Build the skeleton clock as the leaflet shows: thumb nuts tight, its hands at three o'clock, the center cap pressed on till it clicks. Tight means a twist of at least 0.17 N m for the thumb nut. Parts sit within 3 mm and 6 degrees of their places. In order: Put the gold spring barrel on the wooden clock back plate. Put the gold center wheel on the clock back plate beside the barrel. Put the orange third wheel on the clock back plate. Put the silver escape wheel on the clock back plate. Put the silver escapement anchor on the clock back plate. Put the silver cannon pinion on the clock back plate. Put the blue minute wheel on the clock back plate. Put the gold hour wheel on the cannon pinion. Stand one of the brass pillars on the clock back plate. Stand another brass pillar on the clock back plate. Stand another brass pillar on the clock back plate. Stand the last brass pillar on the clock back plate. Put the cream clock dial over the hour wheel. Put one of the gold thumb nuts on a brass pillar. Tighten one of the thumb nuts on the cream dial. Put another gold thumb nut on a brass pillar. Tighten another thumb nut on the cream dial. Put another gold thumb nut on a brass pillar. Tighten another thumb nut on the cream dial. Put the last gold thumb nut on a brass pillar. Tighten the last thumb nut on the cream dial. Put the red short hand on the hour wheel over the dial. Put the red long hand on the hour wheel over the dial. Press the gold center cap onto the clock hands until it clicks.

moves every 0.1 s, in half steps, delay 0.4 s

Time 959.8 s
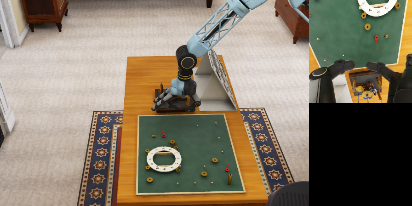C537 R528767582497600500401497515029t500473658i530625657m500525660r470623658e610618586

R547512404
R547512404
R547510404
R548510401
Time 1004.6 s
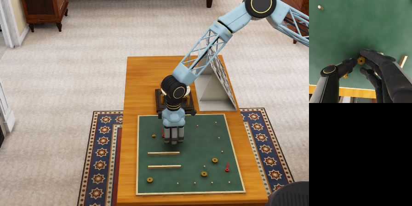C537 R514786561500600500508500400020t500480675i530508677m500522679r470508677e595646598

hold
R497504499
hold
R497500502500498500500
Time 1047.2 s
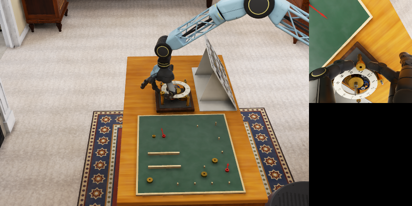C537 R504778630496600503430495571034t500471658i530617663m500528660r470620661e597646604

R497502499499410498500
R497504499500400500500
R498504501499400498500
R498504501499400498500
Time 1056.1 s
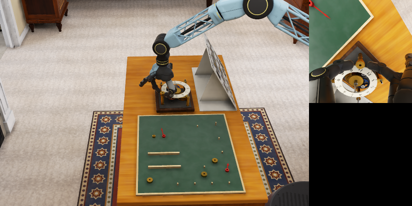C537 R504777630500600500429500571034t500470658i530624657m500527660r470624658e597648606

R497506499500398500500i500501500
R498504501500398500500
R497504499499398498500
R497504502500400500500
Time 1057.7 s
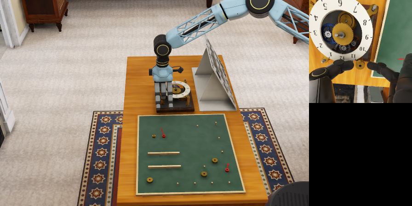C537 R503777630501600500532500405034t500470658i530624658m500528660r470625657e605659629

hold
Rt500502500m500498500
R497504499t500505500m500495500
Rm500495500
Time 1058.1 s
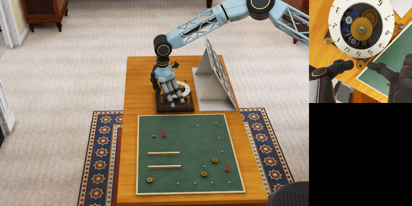C537 R503777630500600500560500420034t500470658i530624658m500528660r470625657e607661632

Rt500504500m500495500
Rt500503500m500495500
Rt500503500m500495500
R496504500500508500500t500498500m500499500
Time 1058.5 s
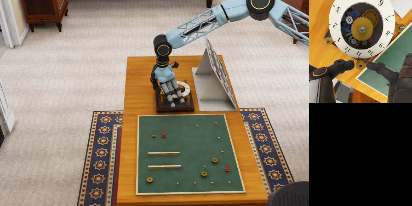C537 R503778630500600500560500420026t500474658i530624658m500524660r470625657e606661632

R496504500500540500500t500500498i500499500m500496497r500498502
R497504502500572500500t500503498i500496503m500492496r500493506
R498502501500592500500t500505497i500493506m500490495
R497502502500596500500i500493505r500492506e501466483
R497502502499598498500t500506498i500494504m500491496r500492506
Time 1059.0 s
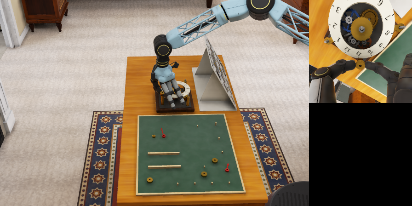C537 R503778630500600500552500414023t500475658i530623659m500521661r470625657e606661631

R498502504499598498500i500495504r500492506
R498502501500598500500i500492505r500492505
R498502501500596500500r500492505
R498502501500596500500m500491496r500492505
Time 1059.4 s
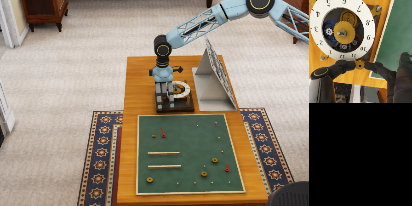C537 R503778630500600500497500400019t500476657i530613667m500519659r470616664e604657627

R498502501500598500500i500495502r500492505
R498502501502598499500e500468472
R499502498499598498500i500495502r500496502
R499502498499596498500i500494503
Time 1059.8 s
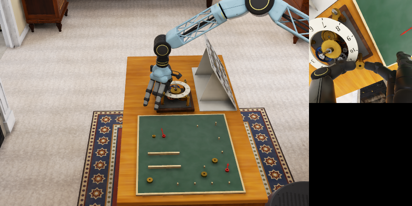C537 R504778631500600499429500430019t500477657i530605672m500519660r470605671e602654621

R499502498500598500500
R497502499502600499500i500496502r500498501
R497502499502602499500
R496502498500602500500
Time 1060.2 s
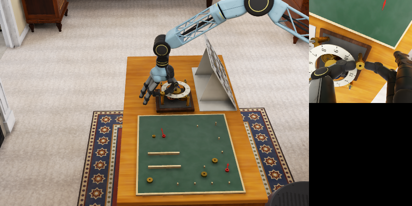C537 R504778631500600499400500491019t500477657i530599674m500519660r470599675e600651615

R496502498500578500500
R496502498500538500500
hold
hold
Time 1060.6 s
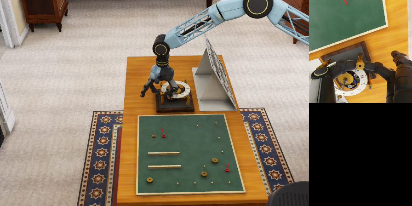C537 R504778631500600499418500558019t500477658i530595676m500519660r470598676e597649608

Rt500504498m500493497
Rt500501499m500498499
Rt500499500m500501500
hold
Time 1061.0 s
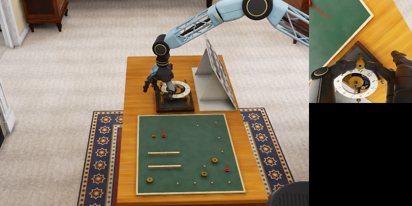C537 R504778631500600499430500571020t500476658i530595676m500520660r470597676e596649606

Rt500499500
Rt500499500m500500499
R497504499500500500500t500496500m500503499
Rt500493500i500511494m500507499r500510494
Rt500495500i500519489m500508500r500516490
Rt500498500i500523486m500504500r500516490
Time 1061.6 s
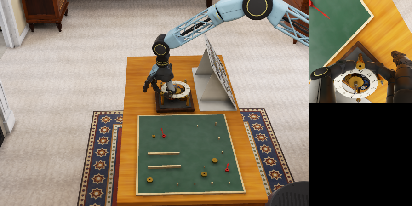C537 R504777630500600499429500571023t500475658i530595676m500521660r470597676e596649606

Ri500518488r500516489
Ri500511492m500499500r500512491
Ri500505495r500509493
Ri500503497
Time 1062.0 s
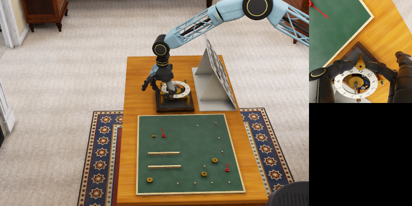C537 R504778630500600499429500571035t500470657i530613666m500528660r470611667e596649606

R497504502500492500500i500504496
R497504502500456500500i500505496r500501499
R498504501500420500500e521488532
R498504501500400500500e524490539
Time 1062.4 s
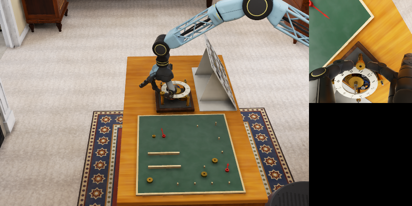C537 R504778630500600499429500571034t500470657i530620661m500528660r470624658e596649606

R498502501500398500500i500501499e524492539
R497504499500398500500e522494536
R497504499500398500500e522496536
R498504501500400500500
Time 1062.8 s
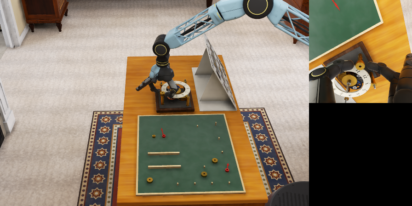C537 R504777630500600500403500524034t500470657i530625657m500528660r470624657e598650611

R497502502500402500500
R498504501499404498500
R498504501499404498500
R497504502500404500500
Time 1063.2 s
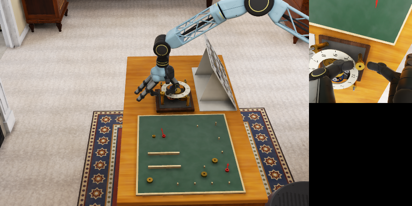C537 R504777630500600500411500455034t500470658i530625657m500527660r470625657e601652618

R497504502500402500500
R497504499500402500500e522502533
R497506499500404500500e523504535
R497504502500404500500
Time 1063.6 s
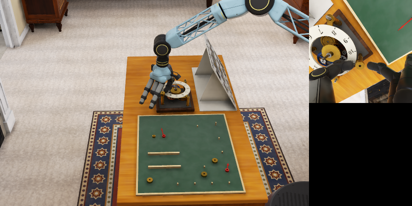C537 R504777631500600500459500409034t500470658i530625657m500527660r470625657e603655623

R496502500500406500500
R496504500500408500500
R497504499500432500500
R498504501
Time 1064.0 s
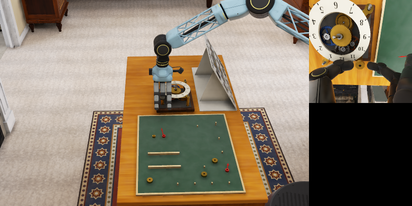C537 R504777630501600500517500401034t500470658i530625657m500527660r470625657e605659629

hold
hold
Rt500504500m500496500
Rt500505500
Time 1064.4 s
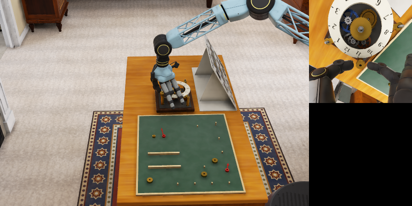C537 R503777630500600501560500420034t500470658i530625657m500527660r470625657e607661632

Rm500495500
Rt500503500m500495500
Rt500503500m500495500
Rm500495500
Rt500499500m500499500
